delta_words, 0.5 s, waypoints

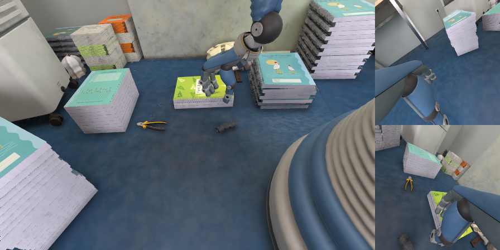R 78 468 624, 0 100 2, -73 -1 68, 60, tips 26 32 198, 37 118 199, 7 118 199, -22 118 194. L -121 355 -227, 0 100 0, 99 0 -16, 154, tips 26 17 196, 37 -167 198, 7 -168 200, -22 -169 194. Camera 599, -8 71 69, 99 11 0

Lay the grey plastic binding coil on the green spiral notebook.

R right 24 down 46 near 83 tipnear 1 cw 26 close 1t500500500i500500500m500499500r500500500 L right 0 tipaway 0
